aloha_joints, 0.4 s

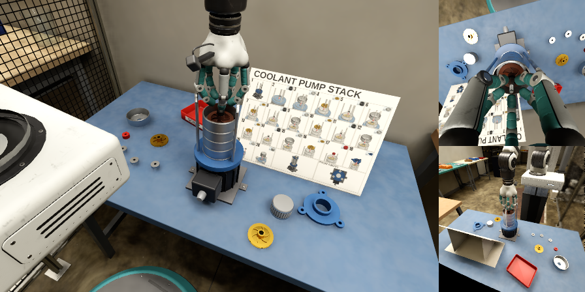R joints 12 15 127 0 38 -43, 461 -88 293, 0 0 -100, 86 51 0, 30, tips 0 -23 147, 21 -7 146, 13 18 146, -14 18 146, -21 -7 146. Torso joints 804. Base. Camera 34 -304 584, 66 33 -68, 48 -88 3
[0.218, 0.271, 2.215, 0.001, 0.656, -0.753, 0.19, 0.000, -0.023, 0.147, 0.021, -0.007, 0.146, 0.013, 0.018, 0.146, -0.014, 0.018, 0.146, -0.021, -0.007, 0.146, 0.804, 0.000, 0.000, 0.000]

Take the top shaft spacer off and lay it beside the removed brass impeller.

[0.218, 0.335, 2.219, -0.001, 0.588, -0.744, 0.15, 0.000, -0.018, 0.147, 0.017, -0.006, 0.146, 0.010, 0.015, 0.146, -0.011, 0.015, 0.146, -0.017, -0.005, 0.146, 0.804, 0.000, 0.000, 0.000]
